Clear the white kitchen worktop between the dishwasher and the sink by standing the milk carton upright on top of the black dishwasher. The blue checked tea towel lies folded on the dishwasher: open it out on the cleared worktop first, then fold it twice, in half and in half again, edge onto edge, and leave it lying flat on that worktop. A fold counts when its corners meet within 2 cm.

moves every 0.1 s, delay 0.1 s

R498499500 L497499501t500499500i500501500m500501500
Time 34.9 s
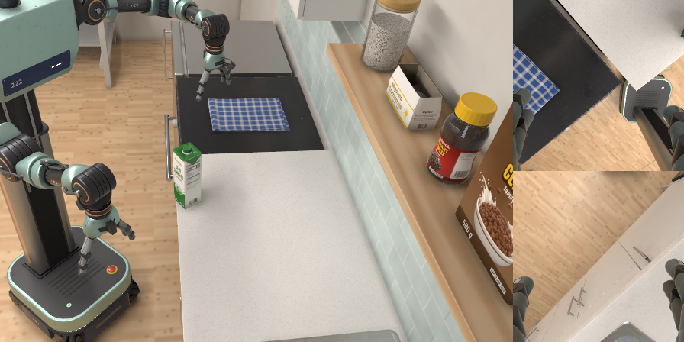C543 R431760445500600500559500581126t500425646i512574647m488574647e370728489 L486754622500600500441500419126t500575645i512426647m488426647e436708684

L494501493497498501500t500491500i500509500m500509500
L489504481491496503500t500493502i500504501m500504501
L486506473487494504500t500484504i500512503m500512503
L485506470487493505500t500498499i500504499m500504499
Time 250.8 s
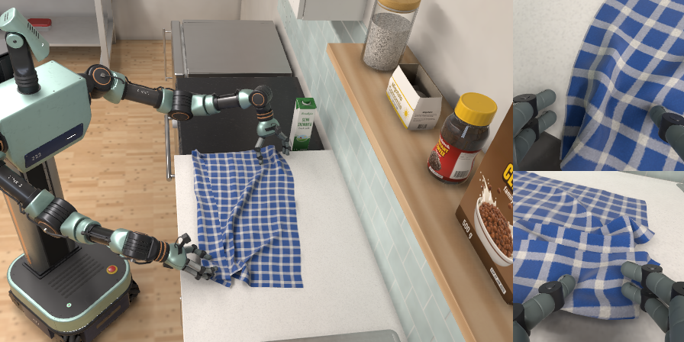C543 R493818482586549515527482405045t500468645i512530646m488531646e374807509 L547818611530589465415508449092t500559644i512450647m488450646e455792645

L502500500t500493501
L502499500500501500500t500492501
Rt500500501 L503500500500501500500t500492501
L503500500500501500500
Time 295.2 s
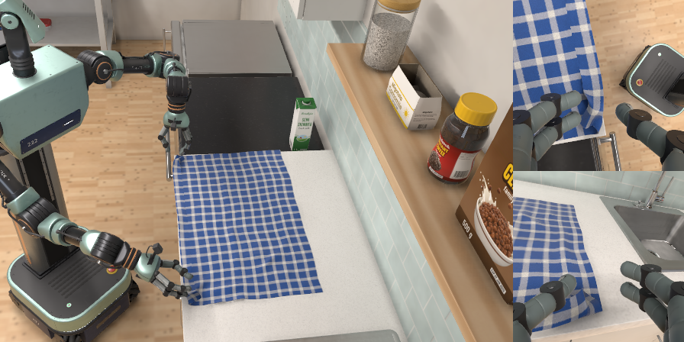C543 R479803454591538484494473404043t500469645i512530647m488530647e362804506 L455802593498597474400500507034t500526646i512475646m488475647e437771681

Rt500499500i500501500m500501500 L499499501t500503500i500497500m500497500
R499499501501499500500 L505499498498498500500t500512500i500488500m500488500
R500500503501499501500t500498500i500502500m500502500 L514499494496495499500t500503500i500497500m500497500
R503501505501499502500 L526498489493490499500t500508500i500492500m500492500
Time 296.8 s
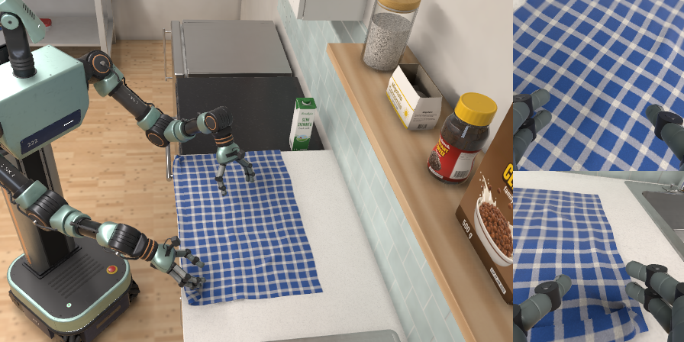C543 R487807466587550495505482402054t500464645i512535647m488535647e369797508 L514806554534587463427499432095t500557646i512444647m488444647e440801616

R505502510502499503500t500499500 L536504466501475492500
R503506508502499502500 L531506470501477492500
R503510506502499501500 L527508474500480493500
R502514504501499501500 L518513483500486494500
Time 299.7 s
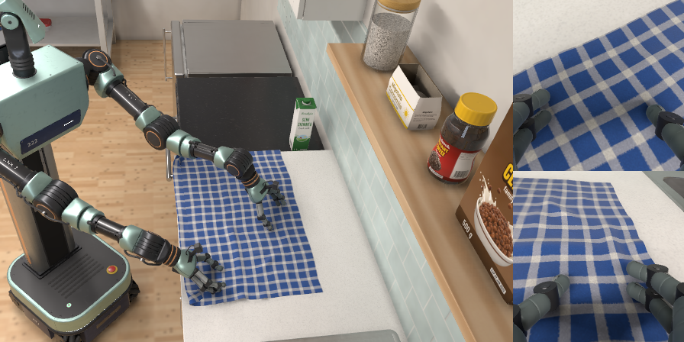C543 R501818471585552498506486401056t500462646i512536647m488536647e379783505 L545818537557581484465507406096t500557646i512444647m488444647e445780589

R495496500t500500499 L497498499499501498500
R490494500 L495497499499501498500
R485493500499500500500t500501500 L494497499499501498500
R480496500499499501500
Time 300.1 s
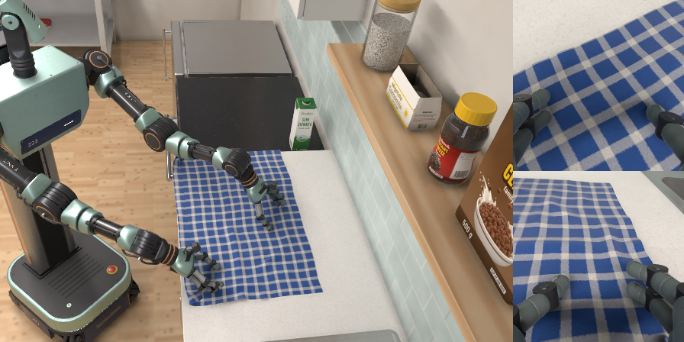C543 R499817471585553498506486401056t500463645i512536647m488536647e377786506 L544818536559579483465506407096t500557646i512444647m488444647e443783589

R478498500 L497499500
R483502500500499501500 L498500500
R490504501 L498501500
R495504501 L499501500
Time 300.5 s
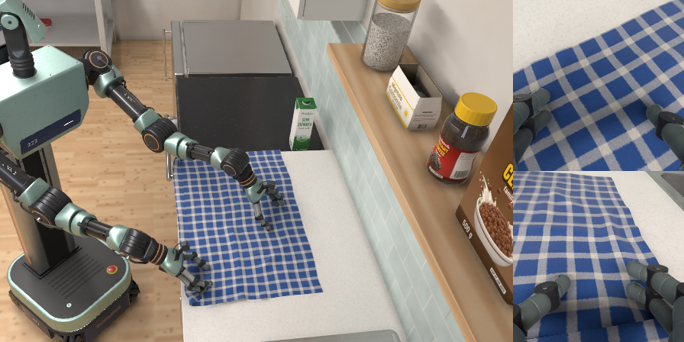C543 R491817470584554499508485401055t500463645i512536647m488536647e372794509 L543818536559579482464506407096t500557646i512444647m488444647e443784590

R497504501 L499501501
hold
Rt500499500
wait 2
R500502500 L501501501500500499500
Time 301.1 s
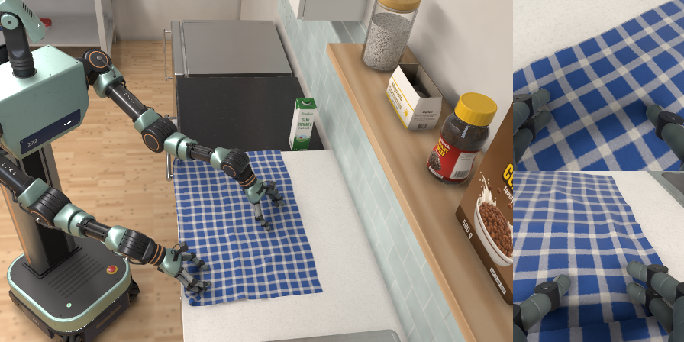C543 R491818471584554499507486401055t500464645i512536647m488536647e371796509 L543818536559578482464506407096t500557646i512444647m488444647e443784590

R502502500 L503501501
R506502500 L505501501500501498500
R509502500t500499500 L508501501499501497500
R510502501499500500500 L510501501499501496500
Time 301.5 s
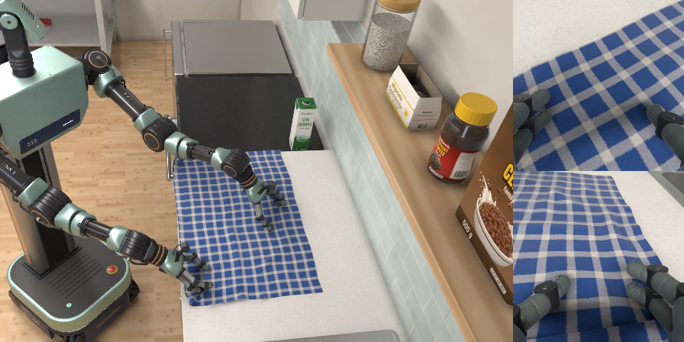C543 R492818470584554499508486401055t500463645i512536647m488536647e372794508 L545818536561577481463506407096t500557646i512444647m488444647e443784590

R510502502499501499500t500498500 L511501502499501496500
R510502501 L510501502499502496500t500500499
R510502501t500498501 L509501502499502496500
R510502501 L510501501499501496500
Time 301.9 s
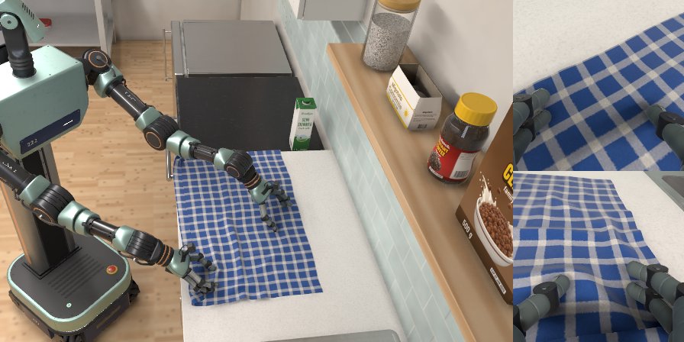C543 R497818470585553498507485401056t500463645i512536647m488536647e375790507 L550818536565573478462507408096t500558645i512444647m488444647e444783591

R509502501500501500500 L509501501499501497500t500499500
R507502501 L507501501499501498500
R504502501 L504501501500500498500
R501502501499500500500 L502501501500500499500t500499501
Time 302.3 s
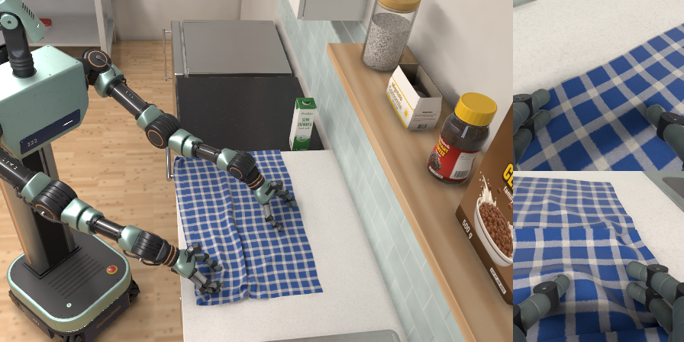C543 R501818470585552498506486401056t500462646i512536647m488536647e378784505 L554818536568570477461507408096t500557645i512444647m488444647e446781591

R500502501
Rt500499500
Rt500500501 L499501501
Rt500500501
R499501501t500504500i500496500m500496500 L499500501t500495500i500503500m500504500
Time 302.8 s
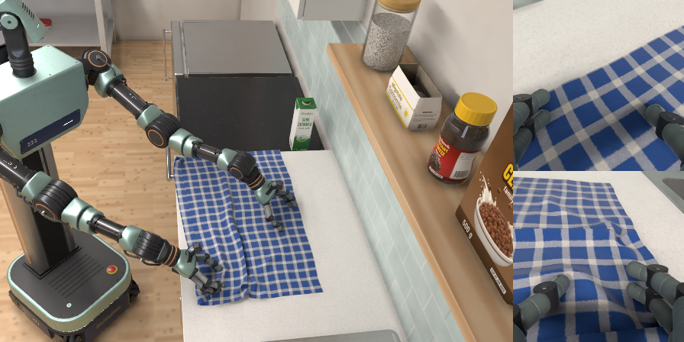C543 R501818470585552498506486401056t500462646i512536647m488536647e379783505 L554818536568569476461507408096t500557646i512444647m488444647e446780591

R499497501t500506499i500495500m500495500 L499496501t500488500i500511500m500512500
R498491501i500495500m500495500 L499490503
R496482498499501501500t500506500i500495500m500495500 L499483510500498500500t500492500i500511500m500512500
R493477495499503502500t500505500i500495500m500495500 L499479521500495501500t500496500i500504500m500505500
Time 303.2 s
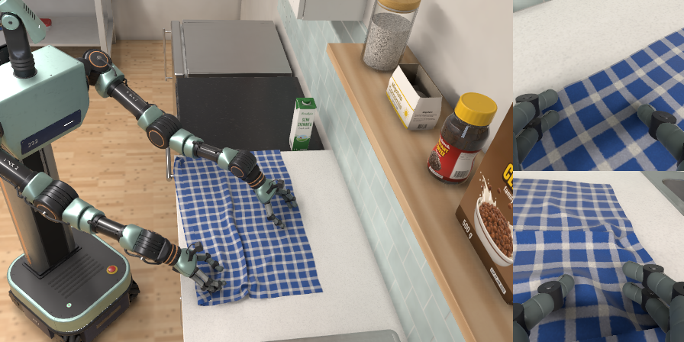C543 R501816470585553498506485401047t500468645i512531647m488531647e379783506 L555816537568569477461507408076t500547646i512453647m488454647e446781592

R488480489499505503500t500505499i500495499m500496499 L501485537500492502500t500497500i500505500m500505500
R483486483499506505500t500515496i500487497m500488497 L502490551499489504500t500495500i500504500
R481491479499507506500t500503500i500498500m500498500 L501496559500487505500t500493500i500511499m500511499
R482493479499508507500t500507498i500494499m500494499 L499497562501485506500t500498500i500502500m500502500
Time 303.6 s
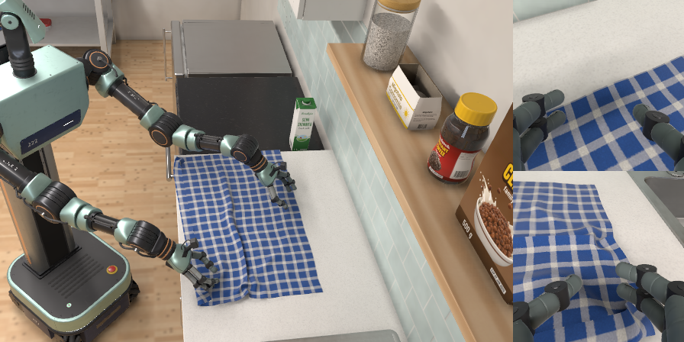C543 R496809464581558490500484401028t500478644i512522645m488523645e378785506 L556811555568572486474505404066t500542646i512459647m488460647e447785599

R486495484499506505500t500494502i500505501m500504501 L494498562501485507500t500490499i500508499m500507499
R490496489499504503500m500503501 L491498562502485507500t500501500i500497500m500497500
R494498495 L488500559502485507500m500497500
R497498498 L486501556502486507500
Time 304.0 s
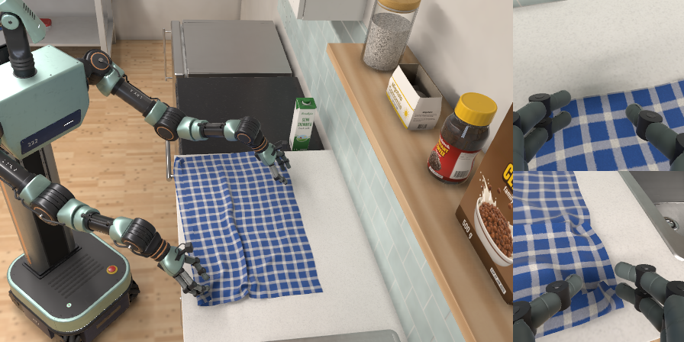C543 R490808458576563483493483402033t500475645i512525646m488525646e377786504 L553811583561579502496506400056t500537645i512464646m488464646e449789612

L488506541502490506500
R498499500 L491511529502492504500
L495514513501496502500
L498512503
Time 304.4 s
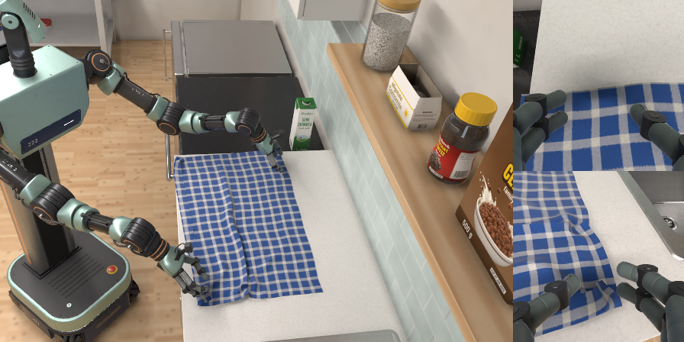C543 R490808458576563483493483402035t500474645i512526646m488526647e377786504 L549815600554583512510508401062t500540646i512461646m488461646e448792623

L498508500
L498503500
L498501500
hold
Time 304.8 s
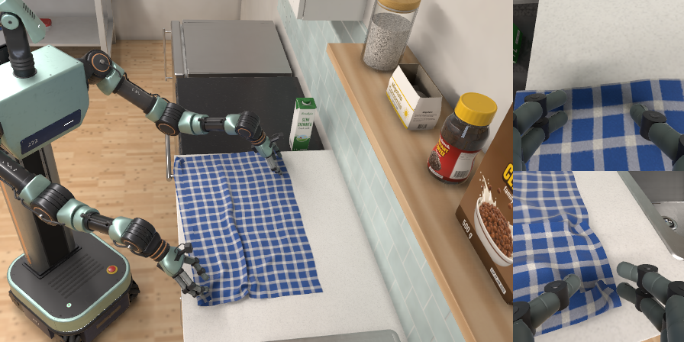C543 R490808457576563483493483402035t500474645i512526646m488526647e377786504 L549818600554583512510508401062t500540646i512461646m488461646e448793624

hold
L500501500
L503501500501500500500
L507501500501500499500
L509501500501500499500
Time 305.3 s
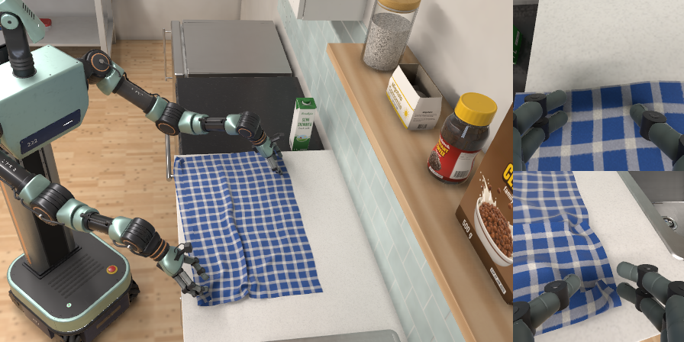C543 R490808458576563483493483402035t500474645i512526646m488526647e377786504 L550818600554583512510508401062t500540645i512461646m488461646e448792623

L510501501501500498500
L511501501
L511501501501500498500
L511501501502500498500
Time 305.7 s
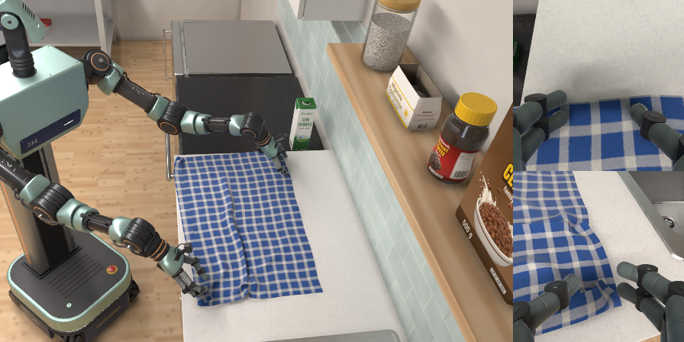C543 R490808457576563483493483402035t500474645i512526646m488526647e377786504 L555818600556582512510508401062t500540645i512461646m488461646e450790622

L511501500502500498500
L510501500501500498500
L508501500
L505501501501500499500
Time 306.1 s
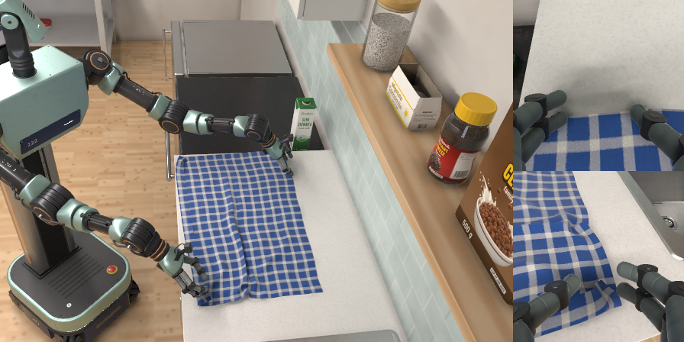C543 R490808457576563483493483402035t500474645i512526646m488526647e377786504 L560818600559580513510509401062t500540645i512461646m488461646e452786619

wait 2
L499501500
Lt500501500
L499500500t500496500i500504500m500504500
L499497500t500489500i500512500m500511500
L498493500t500493500i500505500m500505500
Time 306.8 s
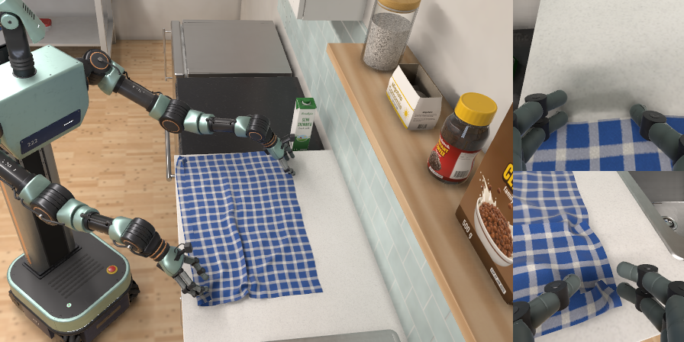C543 R490808457576563483493483402035t500474645i512526646m488526647e377786504 L561818600559579514510509401059t500539645i512462646m488463646e452785618

L494486499500502500500t500482496i500513498m500513498
L488480499499504501500t500471490i500522494m500522494
L478479499498508503500t500496500i500504500m500504500
L468480499497512505500t500501502i500501501m500501501
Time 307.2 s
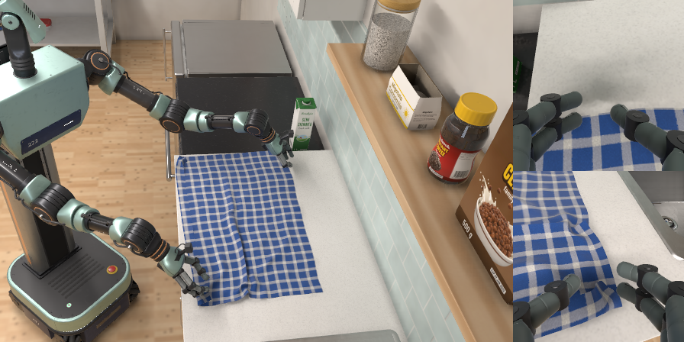C543 R490808457576563483493483402035t500474645i512526646m488526647e377786504 L558812600559580510506508401017t500515640i512481644m488481643e452786620

L456483497496517506500t500513505i500493503m500493503
L447486496496521506500
L443489495496524506500
L441489495497525505500
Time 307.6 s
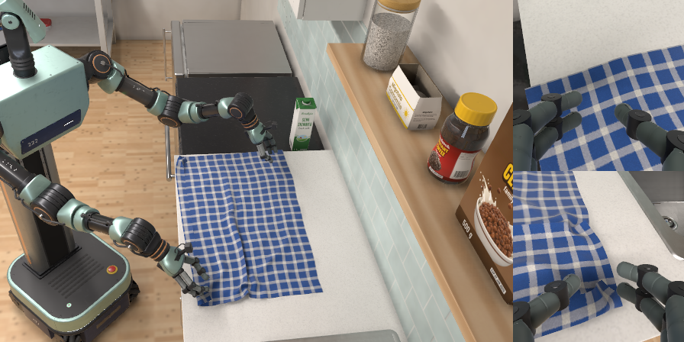C543 R490808458576563483493483402035t500474645i512526646m488526647e377786504 L538806598552585491478503402033t500525645i512476646m488476646e447793636

L441491495499525504500
L442493496501525504500
L442496496502523504500
L441499496503522505500
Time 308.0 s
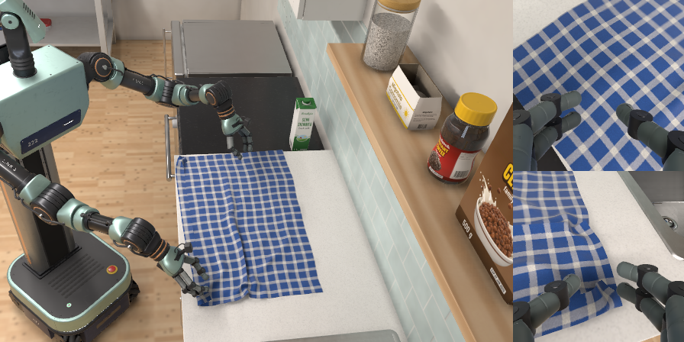C543 R490808458576563483493483402035t500474645i512526646m488526647e377786504 L513803596541587474444502417034t500526645i512475646m488475646e441790660

L440502497505521506500
L441504498506520507500
L442505498508519506500
L444505498509519504500
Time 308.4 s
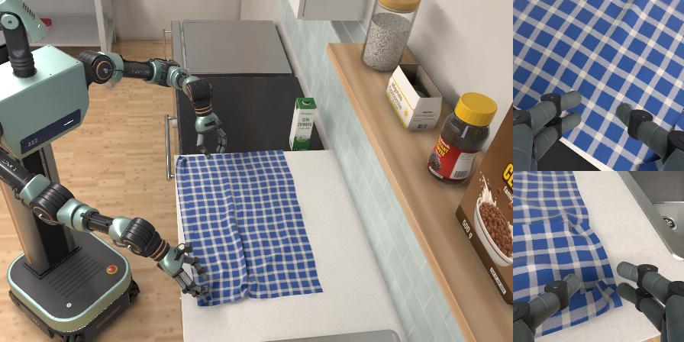C543 R490808458576563483493483402035t500474645i512526646m488526647e377785504 L487805595526592471422503438034t500526645i512475646m488475646e437778677

L449505499508518503500
L457504500507516502500
L469502500506511502500
L480501500504507501500
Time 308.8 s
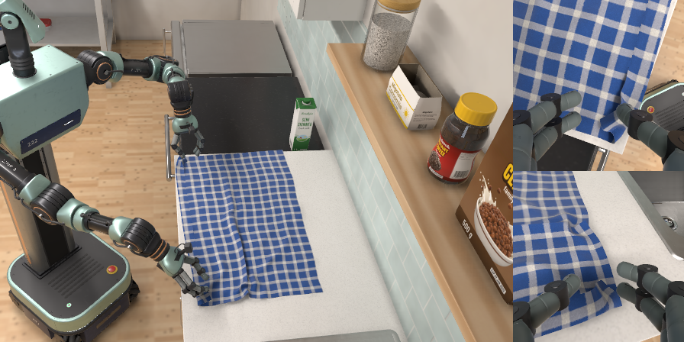C543 R490808457576563483493483402035t500474645i512526646m488526647e377785504 L466807595517596478408507460034t500526645i512475646m488475646e435776680

L490500500
hold
hold
hold
R499500500 L499500500500498500500i500499500m500499500
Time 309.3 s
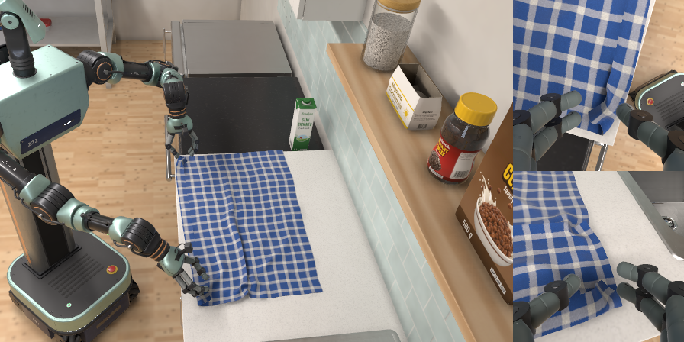C543 R490808458576563483493483402035t500474645i512526646m488526647e377785504 L463807594515597479407507464034t500526645i512475646m488475646e434781677

R500502499499499500500t500504499i500498500m500497499 L499502500499495499500t500501500
R500505499499497500500t500502500m500498500 L501505501498490498500
R500507499499496500500t500506498i500496499m500496499 L501508502498486498500t500502500i500498500m500498500
R501508499498495500500t500500501i500498501m500499501 L501509502497484497500
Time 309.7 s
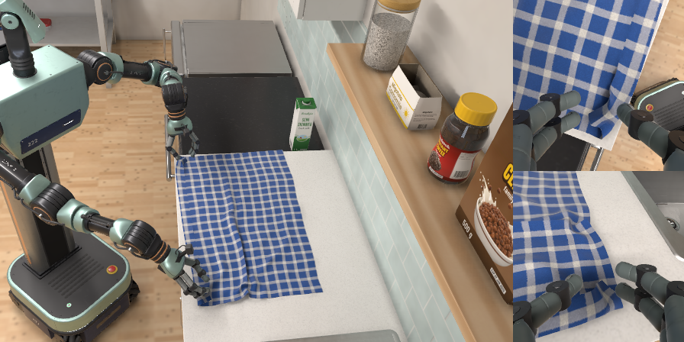C543 R491810457576563485496482402031t500476645i512525646m488524646e377785504 L464810595519596479412508454036t500527645i512474646m488474646e433781678

R501509499498495500500t500505498i500496499m500496499 L501509501497484497500i500499500
R500509499499496500500t500498501i500500501m500500501 L501509501498486497500
R500509499 L501509501499489498500
R499508499500499500500 L500509502499494499500
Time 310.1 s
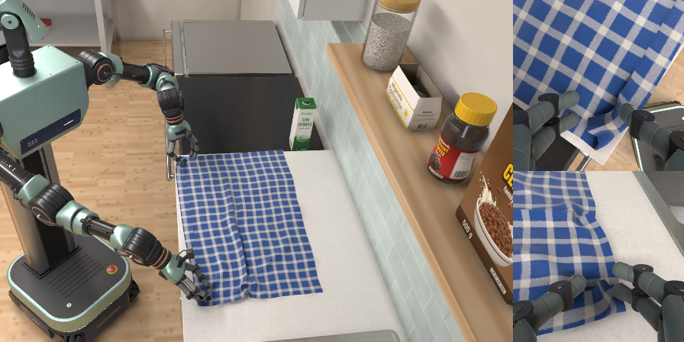C543 R492814457577563488502479402027t500478645i512522646m488522646e377783502 L465814595527594481424509435038t500528645i512473646m488473646e430785678

R498508500 L499509501
R498505500 L498506501500499499500
R498503500t500504500i500495500m500495500 L499503500t500497500i500504500m500504500
R498501500498500499500t500505500m500494500 Lt500496500i500505500
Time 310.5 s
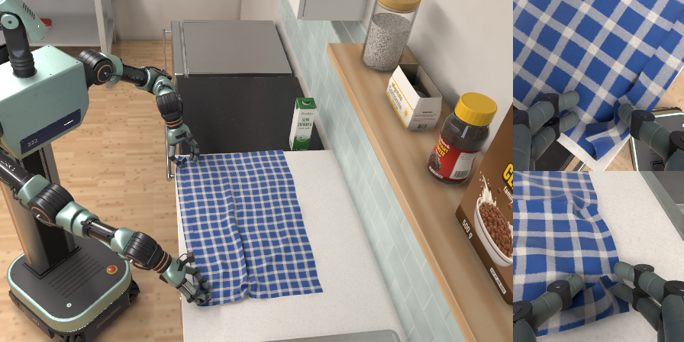C543 R492817457577563489503479402030t500476645i512523647m488523647e377783501 L465818595529594481427509432038t500528645i512473646m488473646e427789678

R498500501497500499500i500494500m500494500 L499499500501500499500m500504500
R499499501496500500500t500505500i500494500m500494500 Lt500496500i500505500m500504500
R499499501495500500500t500505500i500495500m500494500 L498499501501500499500t500496500i500505500m500504500
R498499501495500500500i500494500m500494500 L498499501502500498500t500496500i500505500m500504500
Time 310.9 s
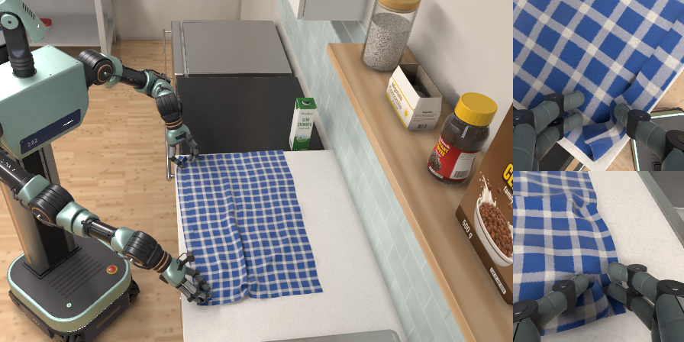C543 R492818457577562485502474403017t500482645i512516647m488516647e377784502 L465818595529594482427510432028t500524645i512479646m488478646e426792676

R498498501495500500500t500505500i500494499m500494499 L498499500502501498500t500496500i500505500m500504500
R499499501496500499500t500505500i500494499m500494499 Lt500496500i500505500m500504500
R499499500497500499500i500495500m500494500 L499500501501500499500t500496500i500505500m500504500
Rt500505500i500496500m500495500 Lt500496500i500505500m500504500
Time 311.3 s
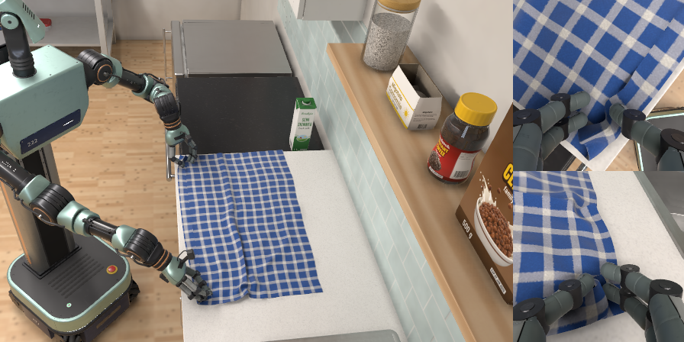C543 R492818457577561481502468405004t500488645i512510646m488509647e376786504 L465818595531594484427513433018t500519645i512485647m488482646e424796673

Rt500505500i500496500m500495500 Li500505500m500504500
Rt500505500i500495500m500494500 Lt500497501i500505500m500504500
Rt500505500i500495500m500494499 Lt500496500i500505500m500504500
Rt500506500i500495500m500494499 Li500505500m500504500
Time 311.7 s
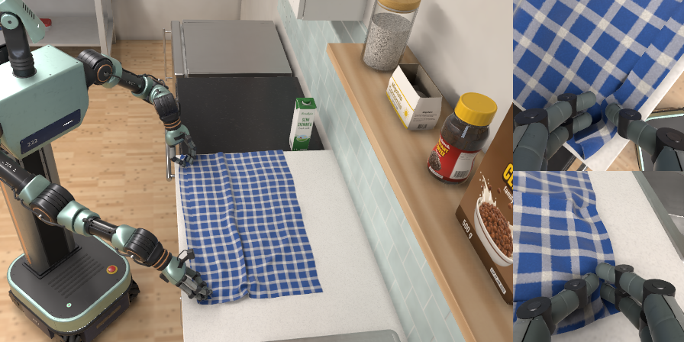C543 R492818457577560481502467406000t500492646i512505647m488506648e376787505 L465818595531594484427513433010t500515645i512490647m488487646e424797672

Rt500507499i500496500m500496498 L499499500t500495500i500505500m500504500
Rt500509496i500495498m500490496 Li500505500m500505500
R498499500t500521488i500485492m500480490 L499498500t500496500i500505500
R498498500t500530479i500477486m500471484 L499497500t500496500i500505500m500505500
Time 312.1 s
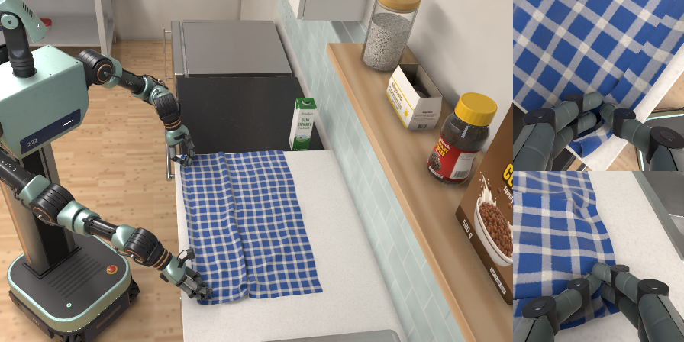C543 R492818457577560481502467406000t500494647i512502647m488506648e376787505 L465818595531594484427513433000t500510645i512496647m488491647e424798672

R499497500t500532477i500476485m500469482 L499496500t500496500m500505500
R499494500t500530479 L498494501t500496500m500505500
R499491500i500479487m500471483 L498491501t500495500m500505500
R498489500 L499489501t500494499m500505499
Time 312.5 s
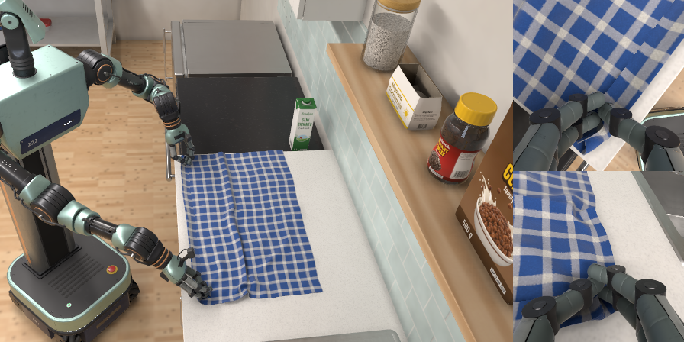C543 R492816457577561481502467406000t500497644i512498645m488504648e376787505 L465816595531594484427513433000t500508646i512498647m488495647e425797672

R498488500 L499489500t500497499m500503499
R498492500 L499493500t500485492i500511494m500513494
Ri500481488 Lt500475484i500520488m500522488
Lt500468477i500526483m500528483
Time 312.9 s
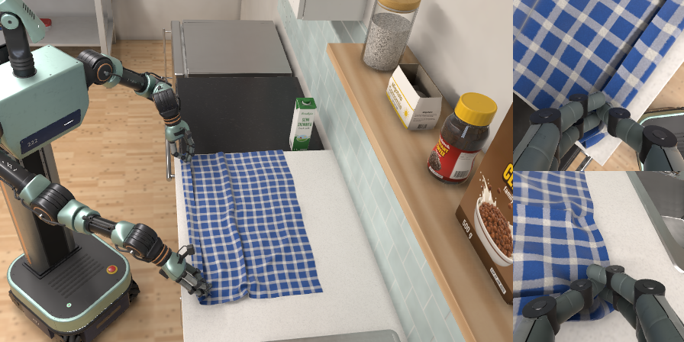C543 R492813457577561481502467406000t500498644i512497644m488504648e376786505 L465813595532594484427513433000t500506646i512500647m488495648e427795672

Lt500470479i500524485
Lt500477484m500517489
Lt500481487i500517490m500514492
Lm500513492
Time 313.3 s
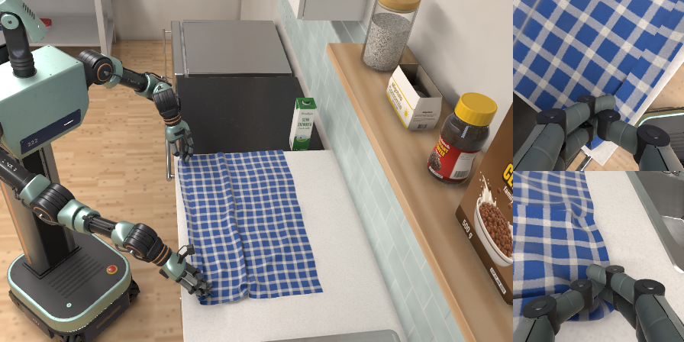C543 R492813457577561481502467406000t500498644i512497644m488505648e376786505 L465813595531594484427513433000t500494640i512508642m488508641e427795672

Lt500511505i500489504m500489505
Lt500512506
Li500490503
hold
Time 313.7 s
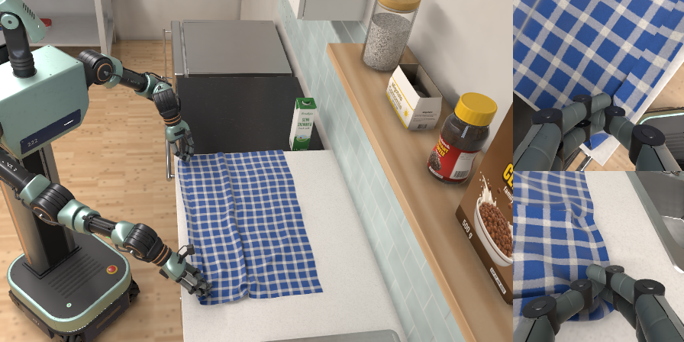C543 R492813457577561481502467406000t500498644i512497644m488505648e376786505 L465813595531594484427513433000t500495640i512503644m488503644e427795672

Lt500511505m500492503
Li500492503
hold
Lt500512505m500492503
Li500491503m500491503
hold
Lt500513505
Li500490503m500490503
hold
Lt500513505
Lt500514505i500489504m500489504
hold
Lt500514505m500488505
Lt500514505i500488505
Li500487505
Lt500515505
Lt500514505i500487505
Lt500513504i500488505m500488505
Lt500512504i500488505m500488505
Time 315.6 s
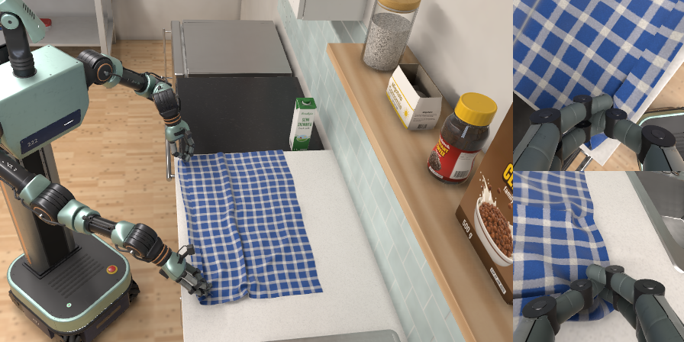C543 R492813457577561481502467406000t500498644i512497644m488505648e376786505 L465813595531594484427513433000t500497638i512505642m488505642e427795672

R498498500 Lt500511504
R497497499500500499500 L499498501500502500500t500514505i500484507m500484507
R494495498500500498500 L499496501499505502500t500517505i500481507m500481507
R490493497501500496500 L499495501498509505500t500528505i500470507m500470507
R488491496501500494500 L499494501498512507500t500522506i500478508m500478508
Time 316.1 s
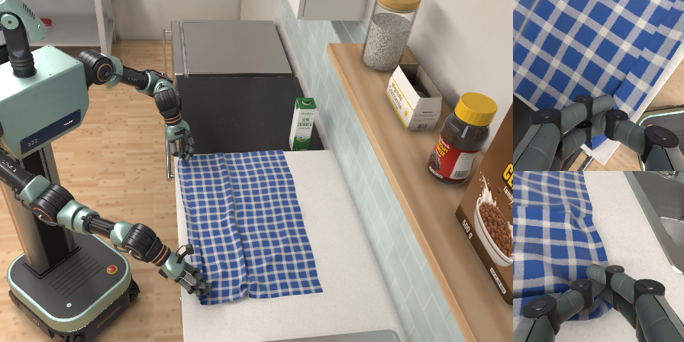C543 R491812457578559481502467406000t500498644i512497644m488505648e376788505 L465813595530594483425512435000t500498637i512506641m488506641e429790675

R486492494501500492500 L499492500497513507500t500529507i500473508m500472508
R484494494501499492500 L500492500498513506500t500534508i500467510m500464510
R482499493501499491500 L500491500499513505500
R482504494502500491500 L499492499500512503500t500520503i500475504
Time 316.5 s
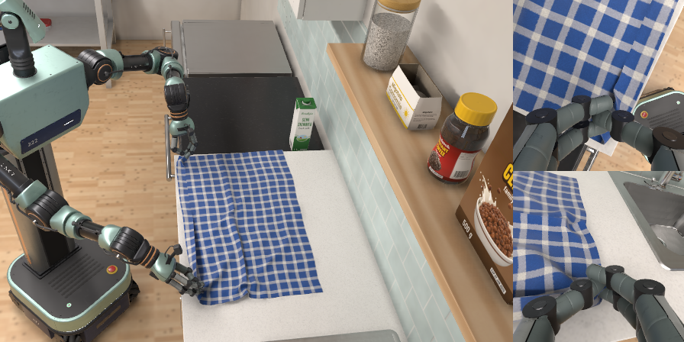C543 R486809455584551482499469405000t500498644i512497644m488505648e370795505 L465810595516596476413503451001t500512640i512495643m488493644e434768684

R483508495502500493500 L499494500501509501500t500504501i500490500m500492500
R486508495501500495500 L499495501501506501500t500498501m500498500
R489508496500500497500 Lt500498501i500499499m500501499
R491507497500500498500 L498498501501501500500t500498501i500501500
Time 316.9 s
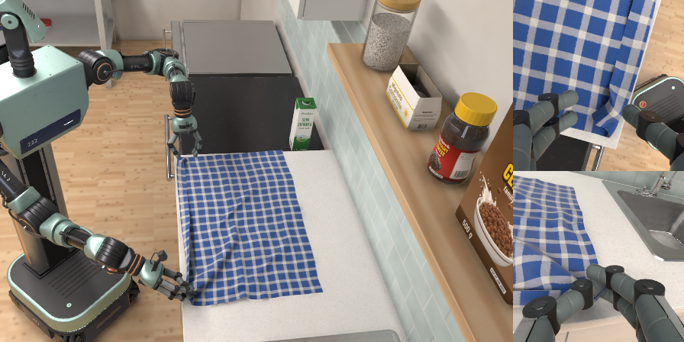C543 R479812452589543483496471404000t500498644i512497644m488505648e362803505 L465808595510596475407500463043t500532644i512472648m488471648e435770683

R493507499 Lt500498501i500501500
R494506499 Li500501500m500501500
R495505499 Lm500501500
R496503499 Lt500499500
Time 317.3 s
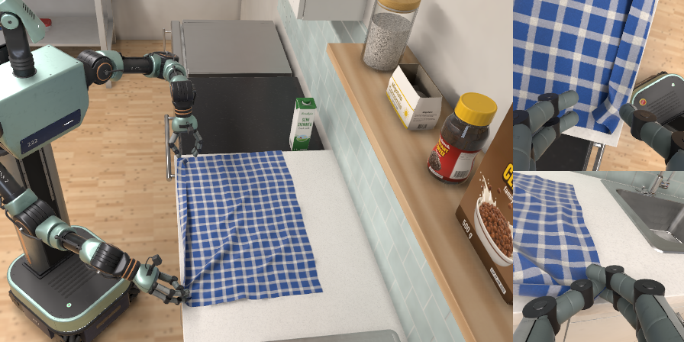C543 R477815452590541483495471404000t500498644i512496644m488505648e359805505 L465807595509597476407500464040t500529645i512472647m488472647e435772682

Li500501499
Lt500499500
Lt500499500m500501499
Li500501500
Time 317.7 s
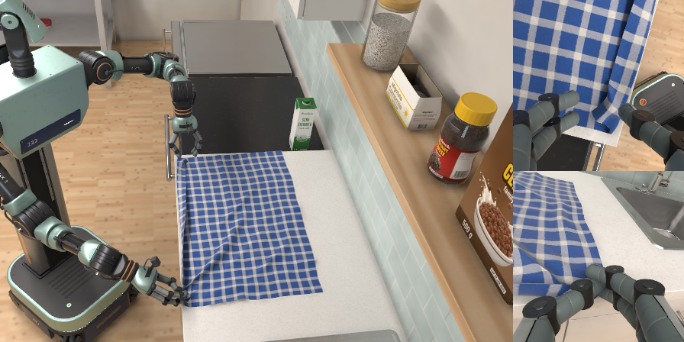C543 R476816451590541483495471404000t500498644i512496644m488505648e358806505 L465807595509597476407500464038t500528645i512473647m488473647e435772682

hold
hold
Rt500526482i500483489m500472483
Rt500516489i500492494m500481489
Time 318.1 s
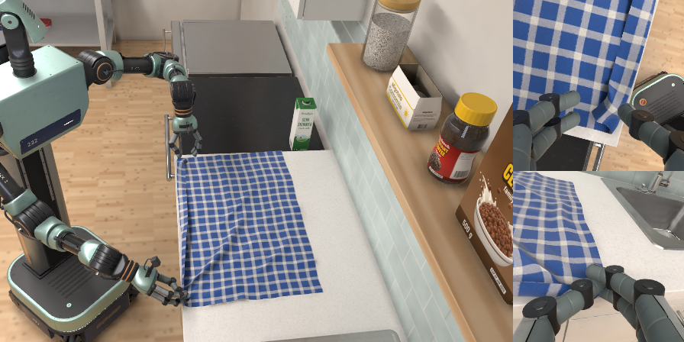C543 R476816451590541483495471404000t500498644i512496644m488505648e358806505 L465807595509597476407500464037t500528645i512474646m488474646e435773682

Rt500500498i500506500m500497496
Rt500491501i500514502m500505498
Rt500489502m500506498
Rt500488504m500505499
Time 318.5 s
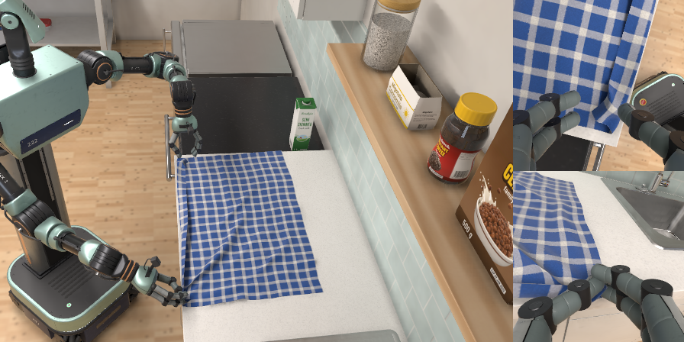C543 R476816451590541483495471404000t500495643i512503644m488508647e358806505 L465807595509597476407500464037t500528645i512474646m488474646e435773682

Rt500494502m500503500
Rt500499501i500502501
Rt500499499i500504500m500502500
Ri500503500
hold
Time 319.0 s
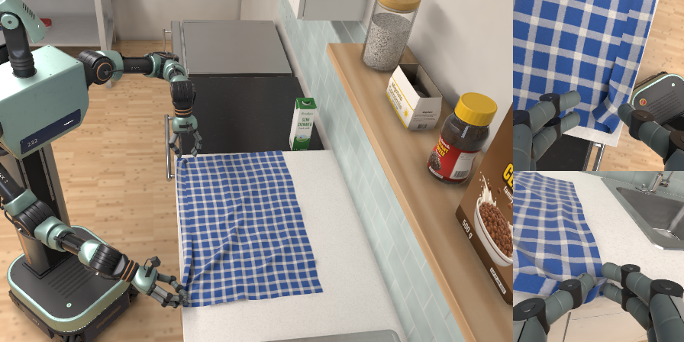C543 R476816451590541483495471404008t500486646i512512646m488512646e358806505 L465807595509597476407500464037t500528645i512474646m488474646e435773682

Rt500499500
Rt500497500i500503500m500503500
hold
hold
hold
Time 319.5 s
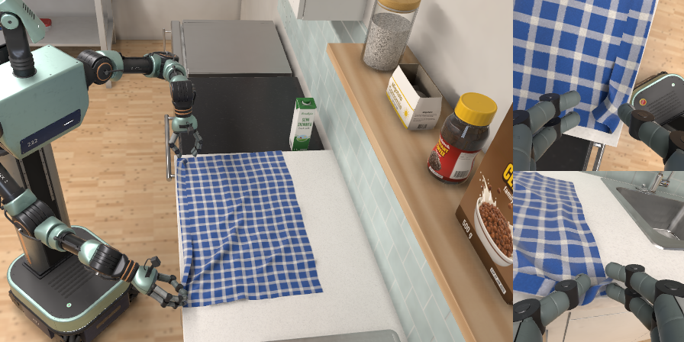C543 R476816451590541483495471404015t500483645i512515646m488515646e358806505 L465807595509597476407500464037t500528645i512474646m488474646e435772682

Rt500497500i500504500m500504500
hold
hold
hold
